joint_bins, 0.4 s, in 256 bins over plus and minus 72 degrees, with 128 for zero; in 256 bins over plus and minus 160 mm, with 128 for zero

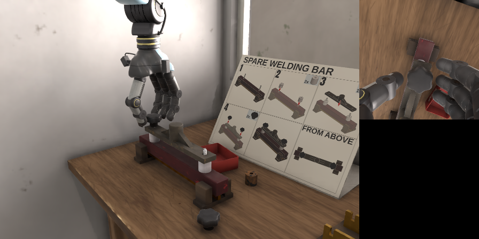R joints 22 56 -11 72 11 53 11, 788 -394 143, 0 0 -100, 69 -72 0, 53, tips 0 -38 176, 30 35 178, 0 38 178, -30 35 178. Torso joints 580. Camera -69 -401 426, 94 -7 -33, -9 -100 -3

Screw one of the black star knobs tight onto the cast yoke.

128 134 132 116 124 134 115 70 128 128 128 128 129 128 128 128 128 128 128 128 128
